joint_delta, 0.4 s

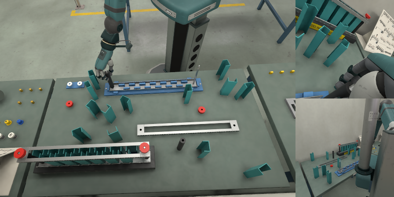R joints -17 39 118 -15 2, 567 170 123, 2 3 -100, 96 26 2, 14, tips 15 31 124, 24 60 126, 6 61 125. Torso joints 736. Base. Camera 676 716 773, -26 -43 -86, -82 57 -4

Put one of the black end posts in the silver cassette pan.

R500516497485500486t500505499i499498499m500499500 B500500500
